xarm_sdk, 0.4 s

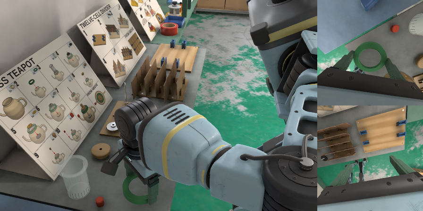R 434 -342 1073, 0 0 -100, 0 -100 0, 110. L 423 423 865, 1 0 -100, 76 -65 1, 89. Base. Camera 283 830 1409, 19 -79 -58, -97 -23 0
right.set_servo_cartesian([433.8, -341.7, 1072.6, 180.0, 0.0, 0.0])
right.set_gripper_position(850)
left.set_servo_cartesian([423.3, 422.7, 864.9, 179.7, -0.1, 49.3])
left.set_gripper_position(689)
base.move(0.0, 0.0, 0.0)

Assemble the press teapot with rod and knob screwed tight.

right.set_servo_cartesian([433.9, -341.9, 1072.6, 180.0, 0.0, 0.0])
left.set_servo_cartesian([429.5, 391.4, 948.9, 180.0, 0.0, 47.5])
left.set_gripper_position(618)
base.move(-0.2, 0.2, 0.0)
